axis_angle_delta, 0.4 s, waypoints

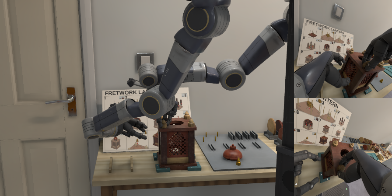R 445 107 185, 0 0 -100, 35 -94 0, 18, tips 15 29 124, 24 62 125, 7 63 125, -10 43 56, -22 42 51. L 502 166 144, -35 -80 -49, -84 51 -22, 51, tips 15 -14 125, 24 -80 126, 6 -80 126, -10 -40 66, -21 -39 59. Base. Camera -662 887 581, 82 -53 -21, -54 -84 -3

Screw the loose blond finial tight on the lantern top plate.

right position: 0.0 0.0 0.0; rotation: 0.05 0.01 1.00 7.5; gripper: 2.2; thumb: 0.0 -0.2 0.0; index: 0.0 0.2 0.0; middle: 0.0 0.2 0.0; ring: 0.0 0.0 0.0; little: 0.0 0.0 0.0
left position: 0.0 0.0 0.0; gripper: 5.1; thumb: 0.0 0.0 0.0; index: 0.0 0.0 0.0; middle: 0.0 0.0 0.0; ring: 0.0 0.0 0.0; little: 0.0 0.0 0.0
base: 0.0 0.0 0.0
